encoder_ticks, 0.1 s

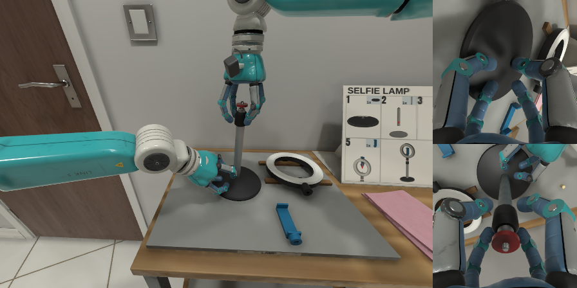R joints 83 21 -64 69 81 -95 38, 513 -37 218, 0 0 -100, 91 41 0, 41, tips 0 -27 123, 27 0 123, 0 28 123, -27 0 123. L joints 44 28 -65 91 -142 37 62, 494 -4 50, 43 -61 -66, 84 2 54, 28, tips 0 21 123, 22 0 123, 0 -21 123, -21 0 123. Torso joints 470. Base. Head 3 29. Camera 166 5 331, 88 4 -48, 5 -100 0
2989,2286,1315,2837,2969,972,2485,41,0,-27,123,27,0,123,0,28,123,-27,0,123,2554,2369,1313,3081,430,2472,2757,28,0,21,123,22,0,123,0,-21,123,-21,0,123,470,0,0,2048,2079,2372

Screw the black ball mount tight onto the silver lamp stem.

3001,2289,1296,2828,2988,985,2135,41,0,-27,122,27,0,122,0,28,122,-27,0,122,2552,2366,1307,3067,435,2466,2751,44,0,21,123,32,0,126,0,-37,127,-21,0,123,470,0,0,2048,2078,2372
